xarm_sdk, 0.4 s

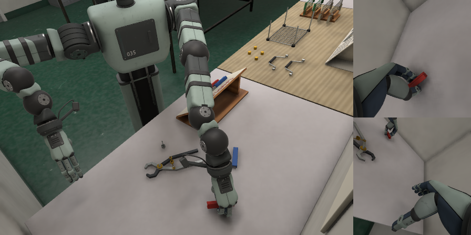R 438 -328 111, 0 -1 -100, 99 11 0, 81, tips 13 -10 103, 18 89 104, 3 89 105, -11 90 102. L 692 15 13, -12 2 -99, -99 12 12, 9, tips 12 -29 103, 20 -50 104, 5 -52 104, -8 -35 50. Base. Camera 966 -157 675, -69 21 -69, 39 92 -11
right.set_servo_cartesian([437.6, -327.7, 111.2, -179.9, 0.6, 96.1])
right.set_gripper_position(850)
right.move_thumb(12.6, -10.3, 103.3)
right.move_index(17.7, 89.0, 104.3)
right.move_middle(3.3, 89.5, 105.3)
right.move_ring(-10.5, 89.9, 102.2)
left.set_servo_cartesian([692.5, 15.5, 12.7, 173.2, 0.1, -97.2])
left.set_gripper_position(100)
left.move_thumb(12.5, -28.5, 103.4)
left.move_index(19.9, -49.7, 104.5)
left.move_middle(4.7, -51.5, 104.2)
left.move_ring(-8.4, -34.7, 49.5)
base.move(0.0, 0.0, 0.0)

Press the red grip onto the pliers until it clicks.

right.set_servo_cartesian([437.7, -327.3, 111.1, -179.9, 0.6, 96.2])
left.set_servo_cartesian([691.9, 13.3, 14.3, 170.7, 0.4, -97.4])
left.set_gripper_position(148)
left.move_thumb(12.5, -26.4, 104.4)
left.move_index(20.0, -53.4, 104.6)
left.move_middle(4.7, -52.8, 105.2)
left.move_ring(-8.4, -33.7, 52.5)
